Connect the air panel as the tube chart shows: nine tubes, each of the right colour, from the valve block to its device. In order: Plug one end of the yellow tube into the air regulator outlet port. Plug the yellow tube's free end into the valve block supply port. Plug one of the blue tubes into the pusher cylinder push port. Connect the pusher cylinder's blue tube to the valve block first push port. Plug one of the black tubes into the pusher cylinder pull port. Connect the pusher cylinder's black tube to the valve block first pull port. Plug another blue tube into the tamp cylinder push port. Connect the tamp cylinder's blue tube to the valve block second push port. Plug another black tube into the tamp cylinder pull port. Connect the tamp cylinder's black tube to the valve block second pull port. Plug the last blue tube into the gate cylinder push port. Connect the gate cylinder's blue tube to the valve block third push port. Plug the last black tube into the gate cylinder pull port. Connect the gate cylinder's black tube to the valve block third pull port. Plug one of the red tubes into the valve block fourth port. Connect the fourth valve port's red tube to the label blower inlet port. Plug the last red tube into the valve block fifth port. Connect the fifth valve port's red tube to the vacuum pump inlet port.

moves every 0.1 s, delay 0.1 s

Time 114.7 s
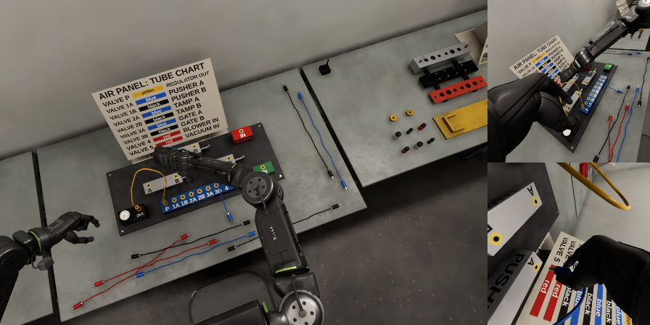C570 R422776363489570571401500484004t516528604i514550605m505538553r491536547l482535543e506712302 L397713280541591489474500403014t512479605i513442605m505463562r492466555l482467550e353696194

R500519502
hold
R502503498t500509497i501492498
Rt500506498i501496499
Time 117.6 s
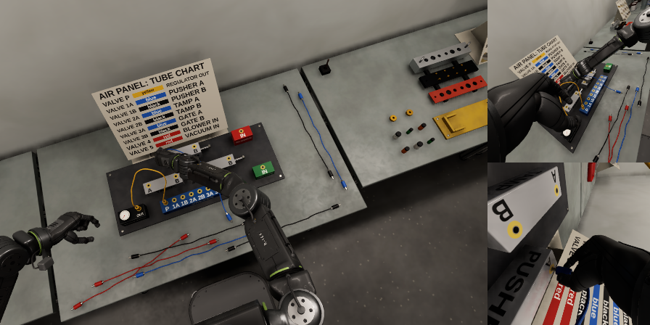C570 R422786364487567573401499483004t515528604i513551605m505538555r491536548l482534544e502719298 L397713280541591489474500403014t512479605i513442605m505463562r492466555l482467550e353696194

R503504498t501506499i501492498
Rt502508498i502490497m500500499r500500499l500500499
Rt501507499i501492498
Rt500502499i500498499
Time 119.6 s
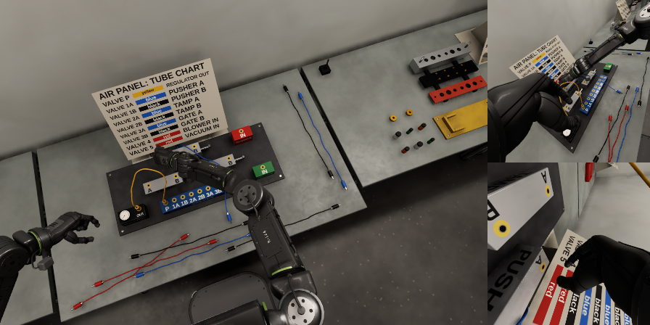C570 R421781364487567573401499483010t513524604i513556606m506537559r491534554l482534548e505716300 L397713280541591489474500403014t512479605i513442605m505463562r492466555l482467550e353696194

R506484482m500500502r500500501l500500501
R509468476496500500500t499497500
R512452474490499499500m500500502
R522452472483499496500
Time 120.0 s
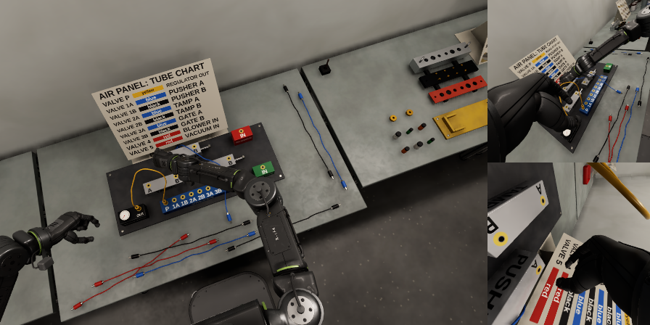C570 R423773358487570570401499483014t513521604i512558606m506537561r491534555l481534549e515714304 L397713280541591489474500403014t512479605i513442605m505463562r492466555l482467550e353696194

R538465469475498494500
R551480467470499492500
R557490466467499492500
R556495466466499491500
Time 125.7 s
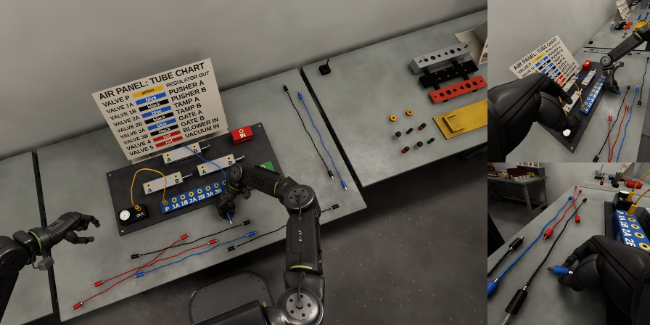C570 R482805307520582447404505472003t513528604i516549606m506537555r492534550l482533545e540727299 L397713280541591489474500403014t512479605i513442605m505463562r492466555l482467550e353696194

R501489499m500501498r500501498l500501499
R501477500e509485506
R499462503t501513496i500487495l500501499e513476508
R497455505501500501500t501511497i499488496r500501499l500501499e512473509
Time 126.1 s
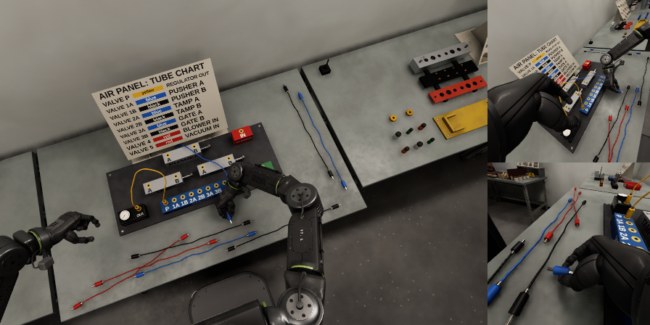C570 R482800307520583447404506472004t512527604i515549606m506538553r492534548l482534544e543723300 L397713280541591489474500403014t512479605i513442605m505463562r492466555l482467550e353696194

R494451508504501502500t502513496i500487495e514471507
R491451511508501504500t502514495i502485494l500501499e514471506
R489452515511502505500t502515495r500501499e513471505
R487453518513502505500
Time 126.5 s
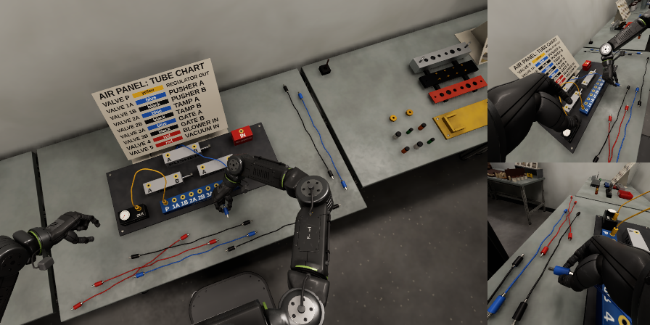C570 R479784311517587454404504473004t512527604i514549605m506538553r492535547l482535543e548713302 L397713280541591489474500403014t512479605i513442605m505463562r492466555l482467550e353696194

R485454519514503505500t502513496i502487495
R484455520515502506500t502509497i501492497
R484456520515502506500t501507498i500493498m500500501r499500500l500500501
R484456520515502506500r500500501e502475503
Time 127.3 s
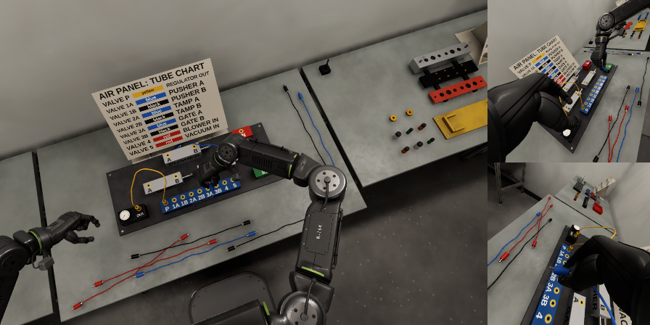C570 R467755326504599486402501480004t512527604i513550606m506538554r492536548l482534544e551696304 L397713280541591489474500403014t512479605i513442605m505463562r492466555l482467550e353697194

R481461522517503505500e492477502
R480463522519504505500
R480467522522505505500
R480472521524505504500
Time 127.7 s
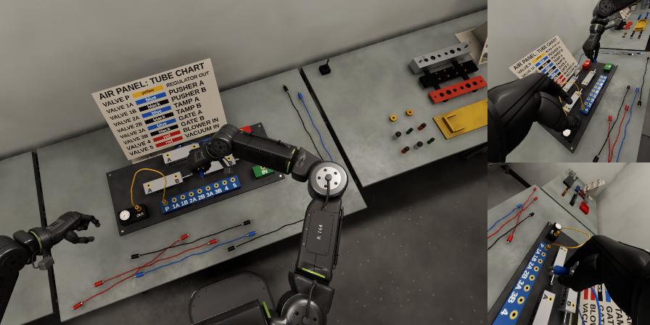C570 R461744334500600503401500484004t512527604i513550606m506538555r492536548l482534544e549691305 L397713280541591489474500403014t512479605i513442605m505463562r492466555l482467550e353697194

R480475521525506504500t501509498i501491497
R479478521525506503500t501510497i502489496m500500499l500501499
R478479522525506503500t501512497i502488496r500500499
R478480522526505502500t501513496i502486495
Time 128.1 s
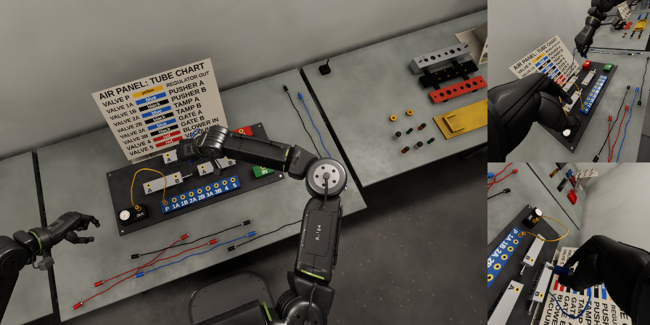C570 R454735343497595531400500490004t512527604i513549605m506538554r492536548l482535544e547684305 L397713280541591489474500403014t512479605i513442605m505463562r492466555l482467550e353697194

R478479522526505502500t502515495i503485494m500500499
R479478521526505502500
R480474521525505502500t502515495
R481470521522505502500r500501499e478487500
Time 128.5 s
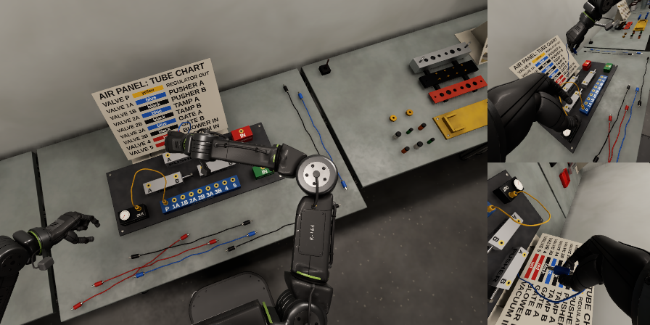C570 R446727352498580560400500497003t512527604i515549606m506538553r492536547l482535543e539677305 L397713280541591489474500403014t512479605i513442605m505463562r492466555l482467550e353697194

R482464521516504501500
R485460520
R488458517
R491459514
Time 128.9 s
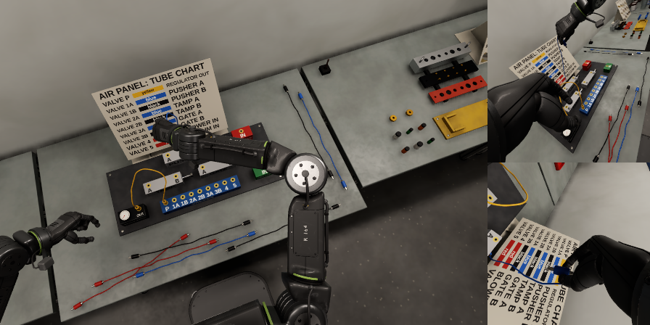C570 R440716359500571570400500500003t512527604i515549606m506538553r492536547l482535543e534673304 L397713280541591489474500403014t512479605i513442605m505463562r492466555l482467550e353696194

R494464510
R496471508
R499482505t504515495
R500491502
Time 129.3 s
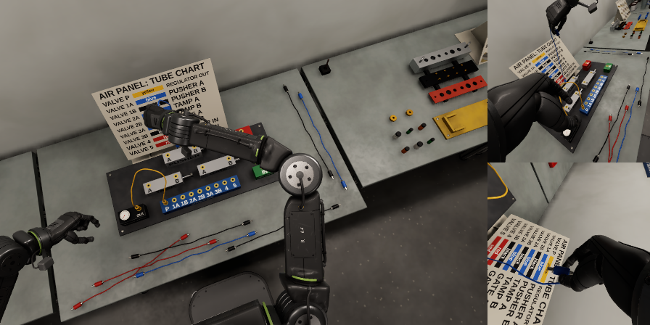C570 R438704363500571570400500500003t512527604i515549606m506538553r492537547l482535543e530669303 L397713280541591489474500403014t512479605i513442605m505463562r492466555l482467550e353696194

Rt503511497i500489496
Rt502507498i499493497
Ri499493498m500500501r500499501
Rl500499501
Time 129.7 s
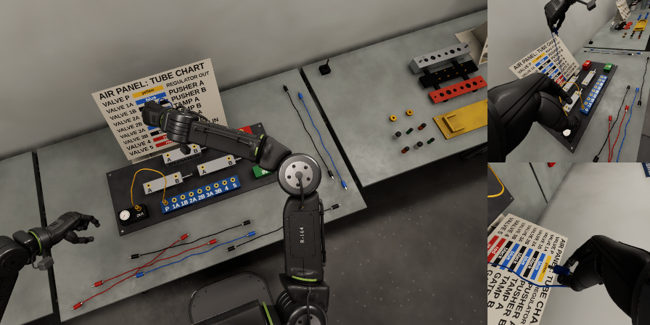C570 R437703363500571570400500500004t514527604i513550605m506538553r492536547l482535543e529668303 L397713280541591489474500403014t512479605i513442605m505463562r492466555l482467550e353696194

Rt500507498i501493498
hold
R503499499
hold
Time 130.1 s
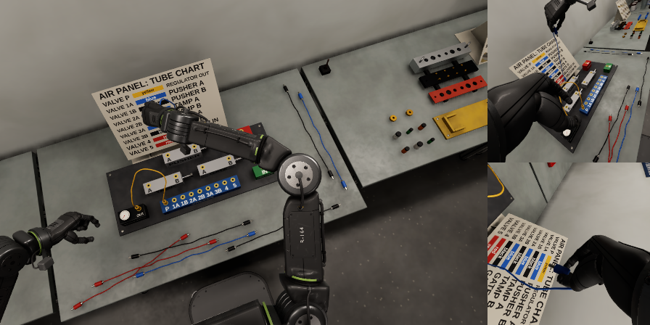C570 R438703363500571570400500500004t514527604i513550606m506538554r492535548l482534544e529668303 L397713280541591489474500403014t512479605i513442605m505463562r492466555l482467550e353696193

hold
hold
hold
hold
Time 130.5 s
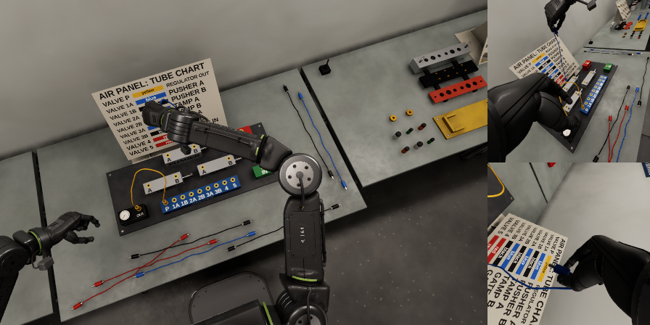C570 R438703363500571570400500500004t514527604i513550606m506538554r492535548l482534544e529668303 L397713280541591489474500403014t512479605i513442605m505463562r492466555l482467550e353696193

hold
Rt498507498i501492497m500500501r500500501
hold
hold
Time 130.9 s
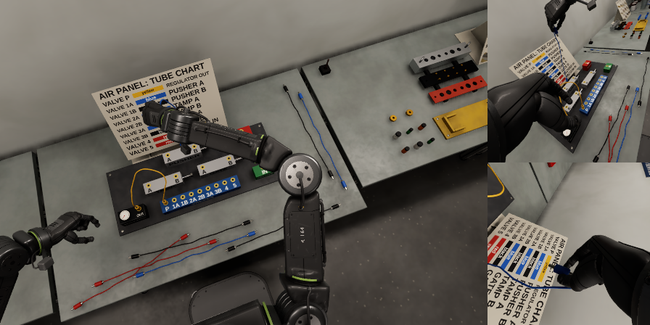C570 R438703363500571570400500500004t513527604i513550605m506538554r492535549l482534544e529668303 L397713280541591489474500403014t512479605i513442605m505463562r492466555l482467550e353696194

hold
hold
hold
hold
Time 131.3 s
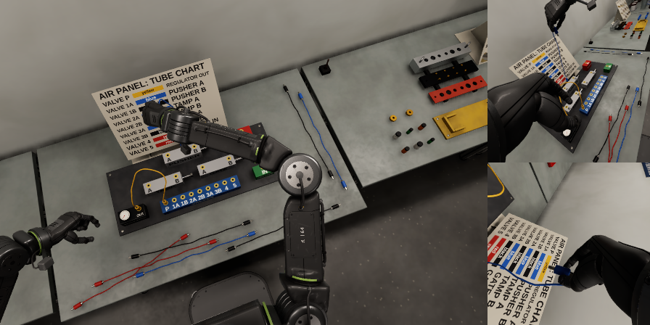C570 R438703363500571570400500500004t512527604i513550605m506538555r492535549l482534544e529668303 L397713280541591489474500403014t512479605i513442605m505463562r492466555l482467550e353696194

hold
hold
hold
hold
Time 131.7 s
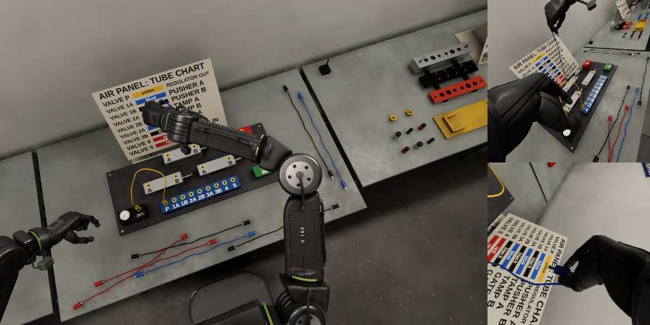C570 R438703363500571570400500500004t512527604i513550605m506538555r492535549l482534544e529668303 L397713280541591489474500403014t512479605i513442605m505463562r492466555l482467550e353696194

hold
hold
hold
hold
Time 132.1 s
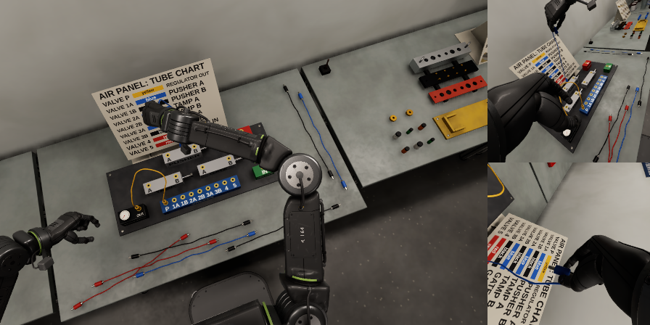C570 R438703363500571570400500500004t512527604i513550605m506538555r492535549l482534544e529668303 L397713280541591489474500403014t512479605i513442605m505463562r492466555l482467550e353696194

hold
hold
hold
hold
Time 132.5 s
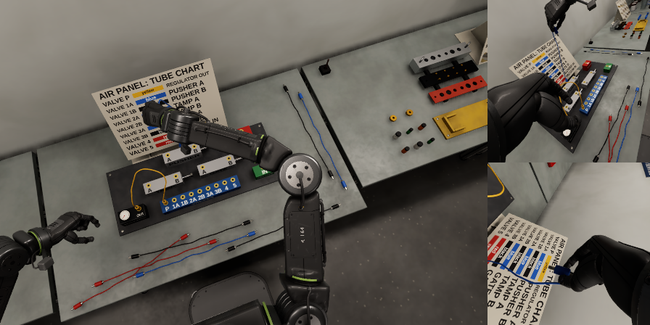C570 R438703363500571570400500500004t512527604i513550605m506538555r492535549l482534544e529668303 L397713280541591489474500403014t512479605i513442605m505463562r492466555l482467550e353696194

hold
hold
Rt501507498
hold
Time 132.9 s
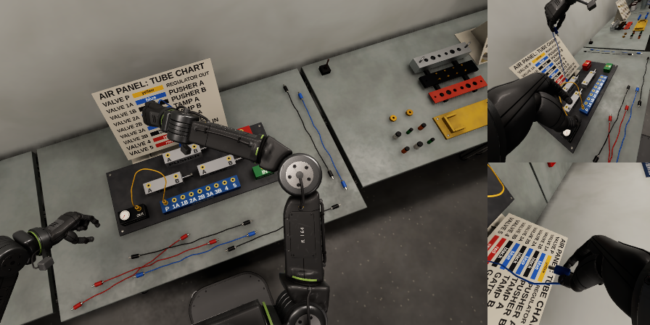C570 R438703363500571570400500500004t512527604i513550605m506538555r492535549l482534544e529668303 L397713280541591489474500403014t512479605i513442605m505463562r492466555l482467550e353696194

hold
hold
hold
hold
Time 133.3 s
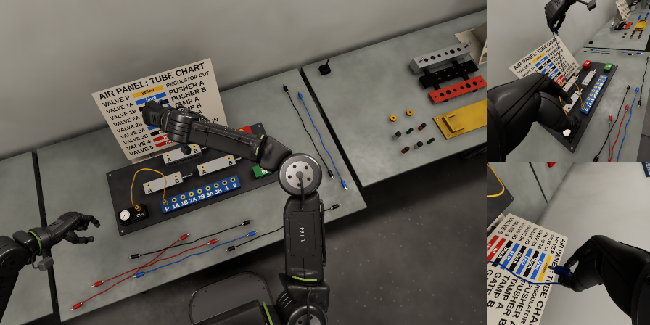C570 R438703363500571570400500500004t512527604i513549605m506538555r492535549l482534544e529668303 L397713280541591489474500403014t512479605i513442605m505463562r492466555l482467550e353696194

hold
hold
hold
hold
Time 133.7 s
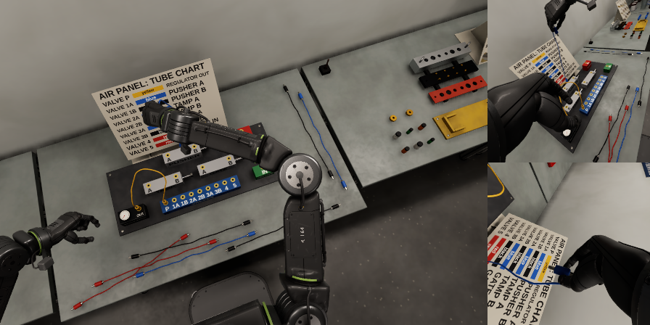C570 R438703363500571570400500500004t512527604i513549605m506538555r492535549l482534544e529668303 L397713280541591489474500403014t512479605i513442605m505463562r492466555l482467550e353696194

hold
hold
hold
hold
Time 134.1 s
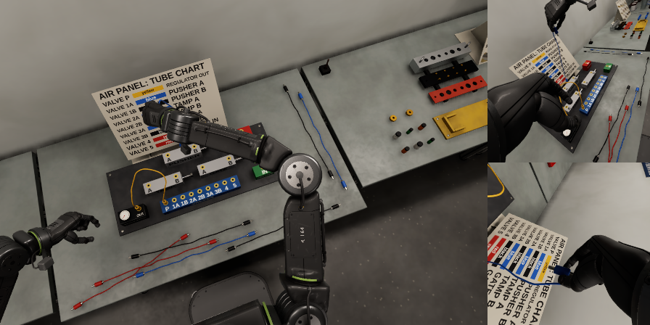C570 R438703363500571570400500500004t512527604i513549605m506538555r492535549l482534544e529668303 L397713280541591489474500403014t512479605i513442605m505463562r492466555l482467550e353696194

hold
R502489499
R504478498
R510466494500499500500e506486495
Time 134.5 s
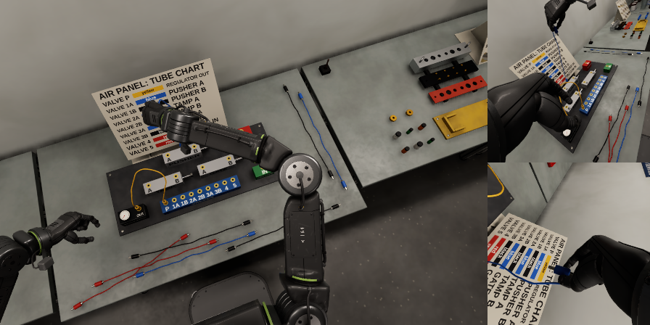C570 R438702363500571570400500500004t512527604i513549605m506538555r492535549l482534544e529668303 L397713280541591489474500403014t512479605i513442605m505463562r492466555l482467550e353696194

R518463488499498500500e515484493
R528469480496496500500e527487493 L502499499
R536479475493494500500t501508498e536494494
R541488472491492499500t502510497i502490497m500500499r500500499
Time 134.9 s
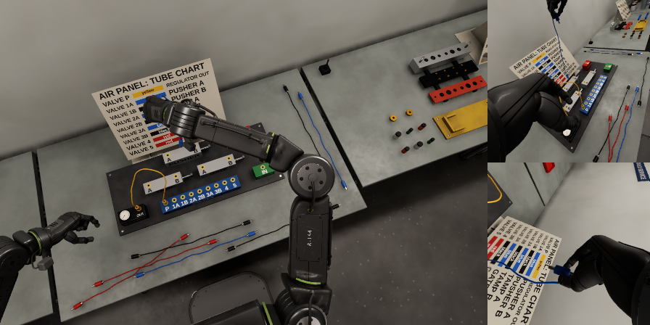C570 R445690358498573568400500497004t512527604i513549605m506538555r492535549l482534544e537663300 L397713280541591489474500403014t512479605i513442605m505463562r492466555l482467550e353697194

R542495470490492499500t502511497i502489497l500501499
R542498469490492499500t502513496i502488496
R541500467490493499500t501514496i502486495m500500499r500501499
R540500467491493499500t501515495i502485494
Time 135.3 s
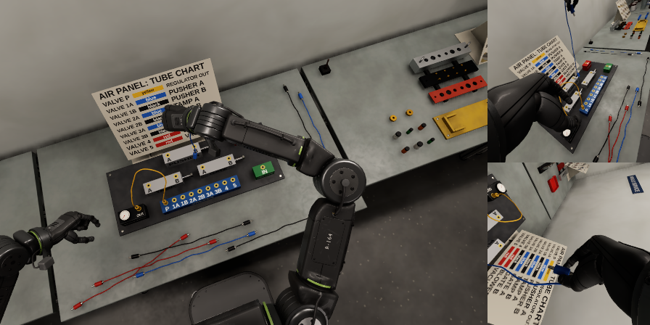C570 R458689348492580560401500488004t512527604i513549606m506538554r492536548l481535543e552665298 L397713280541591489474500403014t512479605i513442605m505463562r492466555l482467550e353696194

R540501466491493498500e537507488
R540502466491493498500t502515495
R540502466491494498500
R539501466491494498500
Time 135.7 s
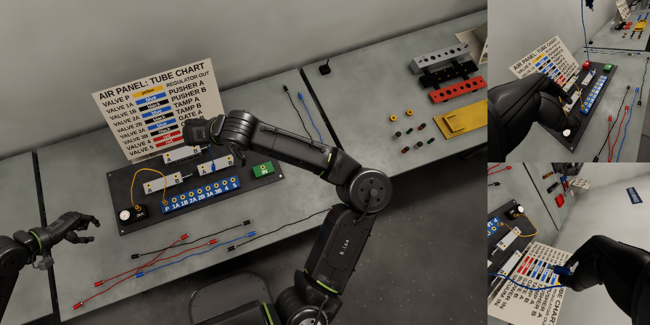C570 R471690336489585551402499480003t512527604i513549605m506538553r492536547l481535543e565667293 L397713280541591489474500403014t512479605i513442605m505463562r492466555l482467550e353696194

R539502466491494497500
R539502466491494497500
R539503466491493497500
R539503467491493497500e528511481
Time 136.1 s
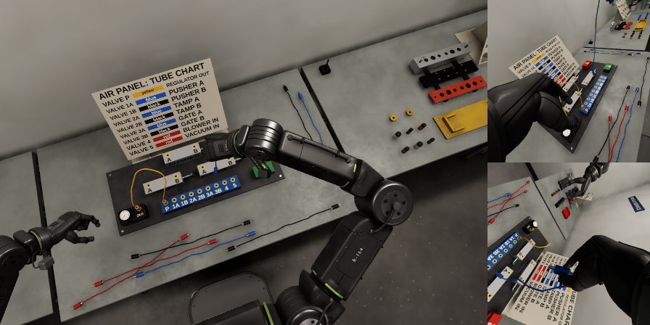C570 R482690326488589544403500475003t512527604i513549605m506538553r492536547l481535543e573671289 L397713280541591489474500403014t512479605i513442605m505463562r492466555l482467550e353696194

R538506467491494497500
R535514469492495497500
R531523472494496498500
R523532479496497498500
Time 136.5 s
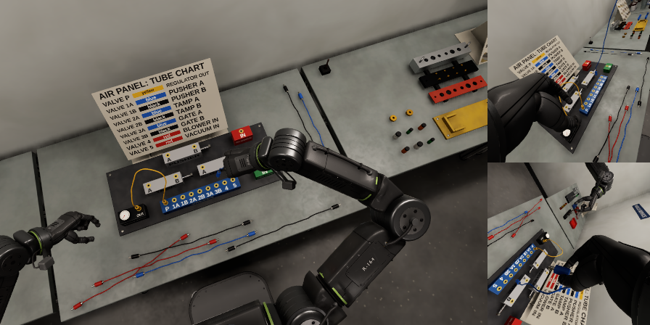C570 R494693315488593535405500468003t512527604i513549605m506538553r492536547l481535543e583675282 L397713280541591489474500403014t512479605i513442605m505463562r492466555l482467550e353696194

R515536485
R508534491
R504528494
R502517497t501510497i502489496
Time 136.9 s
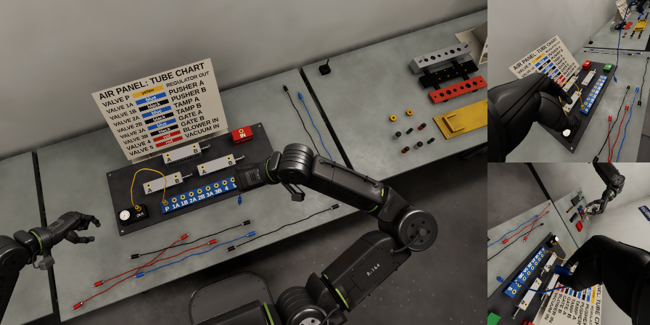C570 R499706311488594532406500466003t512527604i513549605m506538553r492536547l481535543e590683276 L397713280541591489474500403014t512479605i513442605m505463562r492466555l482467550e353696194

Rt500506499i501493498
hold
Rt501507498m500500501r500499501l501499501
hold
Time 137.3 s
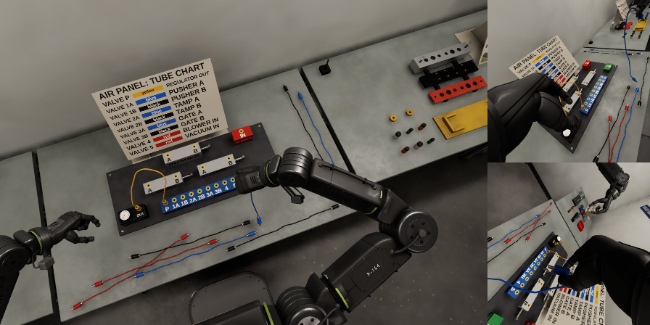C570 R499708310488594532406500466005t512526605i513549606m506538553r492536548l482535543e590683276 L397713280541591489474500403014t512479605i513442605m505463562r492466555l482467550e353696194

R500500499
hold
hold
hold
